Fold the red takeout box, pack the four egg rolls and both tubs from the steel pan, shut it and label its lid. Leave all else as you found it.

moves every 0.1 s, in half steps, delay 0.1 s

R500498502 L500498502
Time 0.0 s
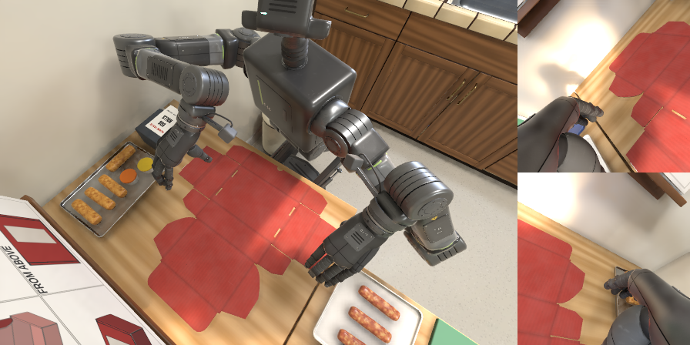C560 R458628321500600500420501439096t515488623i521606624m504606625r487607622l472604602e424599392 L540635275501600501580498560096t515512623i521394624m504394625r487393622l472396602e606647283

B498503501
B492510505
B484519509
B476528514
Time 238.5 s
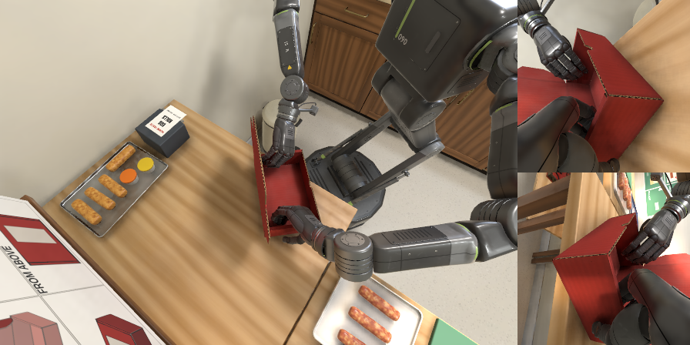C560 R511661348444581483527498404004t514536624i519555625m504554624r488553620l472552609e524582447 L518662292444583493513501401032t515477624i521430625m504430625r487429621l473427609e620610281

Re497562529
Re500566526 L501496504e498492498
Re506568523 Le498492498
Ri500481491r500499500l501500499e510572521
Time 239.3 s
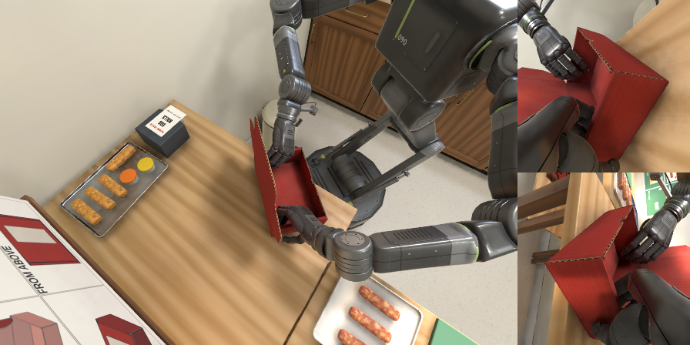C560 R511661348444581483527498404004t516535624i525553625m504554624r487553621l473553609e527613457 L518661293444583493512500401032t515477624i521430625m504430625r487429621l473427609e620609281

Re520552501
Rl502499499
hold
hold
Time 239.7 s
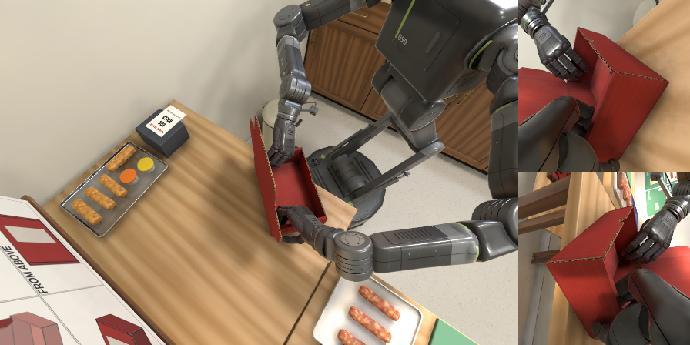C560 R511661348444581483527499404004t515535624i523554625m504554624r487553621l472552609e530619457 L518662293444583493513501401032t515477624i521430625m504430625r487429621l473427609e620609281

L511498506498494500500
L522498510498490500500
Rt499526489i497483492 L528500511500488500500
L524500510500488500500
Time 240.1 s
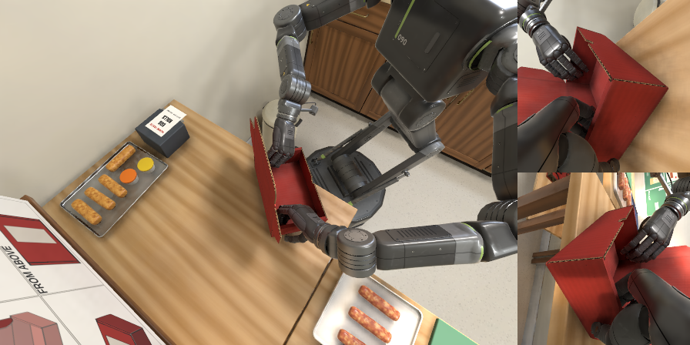C560 R511661348444581483527498404004t515535624i523554625m504554624r487553621l473553609e530619457 L521662293445583490517500401032t515477624i521430625m504430625r487429621l473427609e625608280

L516500507500492500500
hold
hold
hold
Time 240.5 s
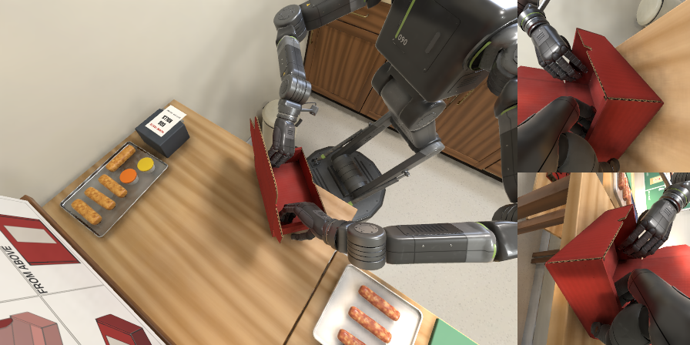C560 R511661348444581483527498404004t515535624i524553625m504554624r487553621l473553609e530619457 L524662294445583488522500402032t515477624i521430625m504430625r487429621l473427609e628608279

Lt500495500i500505500m500505500r500505500l500505500
hold
Lt500495500i500505500m500505500r500505500l500505500
Lt500496500i500505500m500505500r500505500l500504500
Lt500496500i500505500m500505500r500505500l500504500
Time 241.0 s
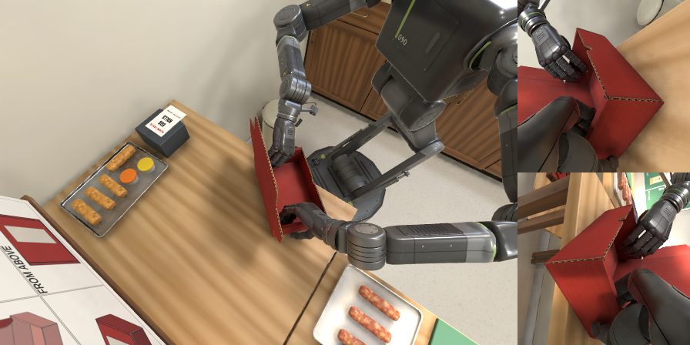C560 R511661348444581483527498404004t515535624i524553625m504554624r487553621l473553609e530619457 L523662294445583488522500402022t515472624i521435625m504435625r487434621l473432609e628608279

Lt500496500i500505500m500505500r500505500l500504500
Ri495482491r501497499 Lt500496500i500505500m500505500r500505500l500504500
Lt500496500i500505500m500505500r500505500l499504500
Lt500496500i500505500m500505500r500505500l499504500
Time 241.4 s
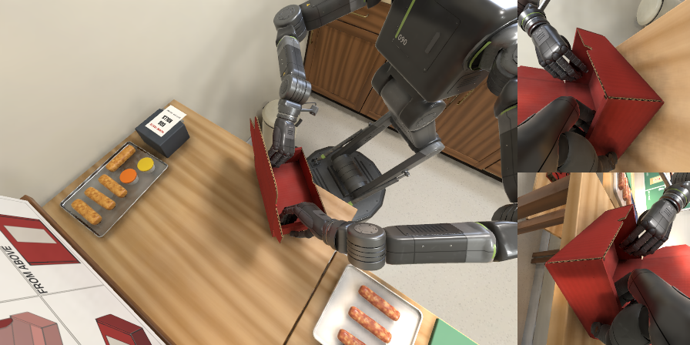C560 R511661348444581483527498404004t515535624i524553625m504554624r487553621l473553609e530619457 L523662294445583488522500402012t515468624i521440625m504441625r487440622l473436609e628608279

Lt500501500i500506500m500505500r500505500l500504500
Lt500501500i500506500m500501500r500505500l500504500
Lt500492498i500503499m500502499r500506500l500507500
Lt502478493i500508496m501504498r500502499l500507500
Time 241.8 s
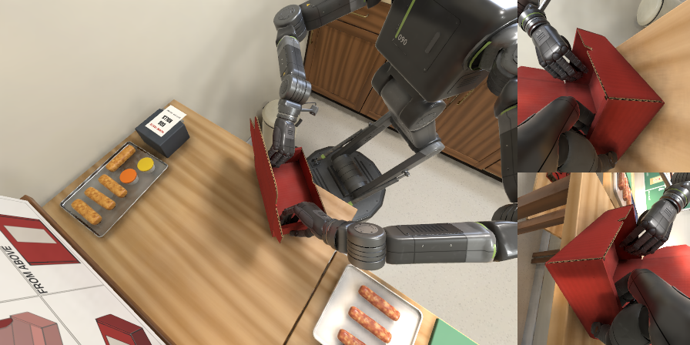C560 R511661348444581483527498404004t515535624i523553625m504554624r488553621l473553609e530619457 L523662294445583488522500402008t515468625i521445626m504445626r487445622l473441609e628608279

Lt504467486i499513493m501508496r501505498
Lt504466485i499515493m501508496r501506497l501501500
Rt500526489r500496498l502498499 Lt504467485i498516493m500509496r501506498l501503499
hold
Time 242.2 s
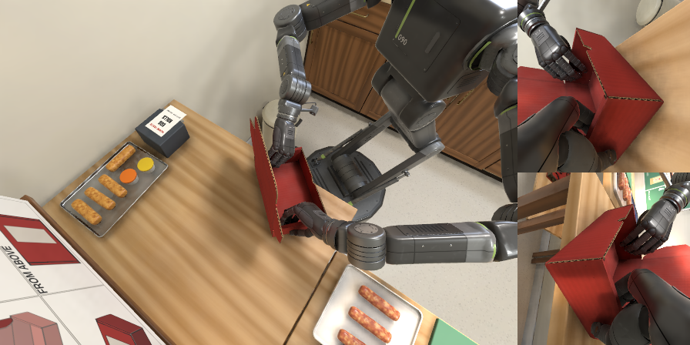C560 R511661348444581483527498404004t515535624i523553625m504554624r488553621l473553609e530619457 L523662294445583488521500402004t515465624i522446625m505446625r487446622l472445609e628608279

Ll501503499
Lr501506497
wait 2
R497486507 L499484506
R493474516i496481490r501496498l501499499 L493472517
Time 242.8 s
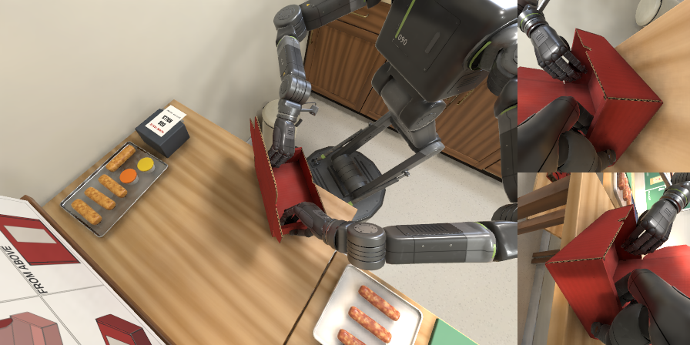C560 R511661348444581483527498404004t515535624i523553625m504554624r487553621l474553609e530619457 L524662294445583488521499402003t514465624i516447625m504446625r487446622l472446609e628608279

R475472541498498500500 L479470542502496500500
R457482566498496500500 L465480569502494500500
R445492583500494500500 L456490585500492500500i503516493m501508496l500502499e457500509
R442496587500494500500t501526489i498482491l501500500 L455496591500492500500e451500512
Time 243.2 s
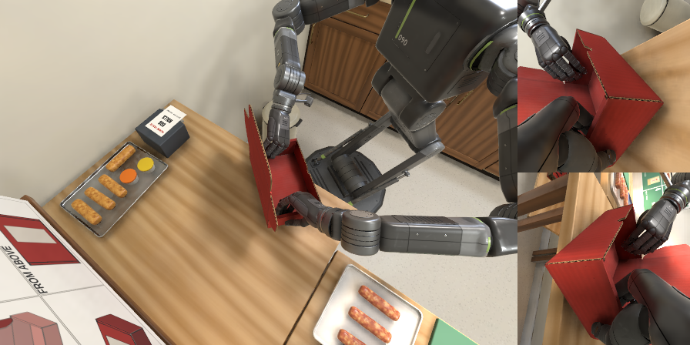C560 R505657356444581482529498404004t515535624i521553625m504554624r487553621l474553608e528616465 L519658302446583487523500403003t514465625i517447625m504446625r487446622l472446609e624607279

R444498585500494500500 L455498589502492502500e448504517
R445500583500494500500 L455500589502492502500
R445500581500494500500i496481490m501496498 L454498587502492502500
R447502580500494500500t500527489i495480490m501495498l499501500 L454498585502492502500
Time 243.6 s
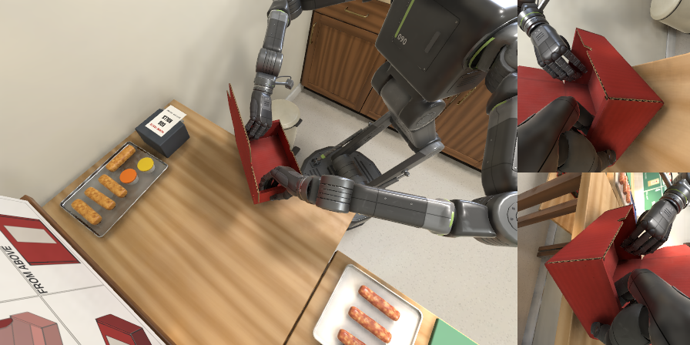C560 R492657375445581479533498406004t516534624i524553625m504554624r487553620l474554608e529608483 L508658323447583484528499404003t514465625i517447625m504446625r487446622l471446609e610608284

R449500578500494500500 L456496585500494502500
R451498578500494500500i499482491m500496498 L458496584500494500500
R451498578500494500500 L460494584502494502500e436504540
R455496571500494500500 L465496577502494502500e444502538
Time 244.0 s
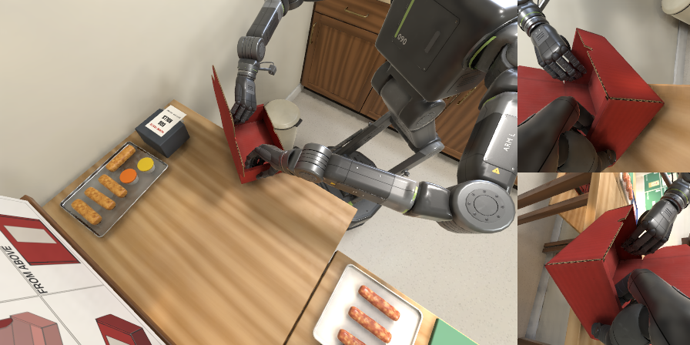C560 R482657390446581477537499407004t514534624i520553625m505553624r487553620l473554608e531607491 L500658338447583482532499405003t514465625i517447625m504446625r487446622l471446609e600609290

R475496541t503527489i501484492r501496498 L478498548
R494496513500498500500 L493498517
hold
hold
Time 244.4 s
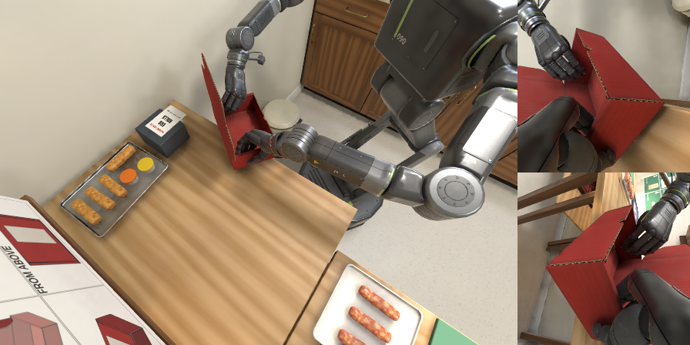C560 R475657400446581476539498408004t513534624i518553624m504553624r488553620l473555608e533607495 L494658349448583481534500406003t515465625i517447625m504446625r487446622l471446609e592610295

hold
B504499507
R504498497t505528489i502485493 L502496502500498500500 B510498519
Lt503467485r501505498l499501500 B516496532
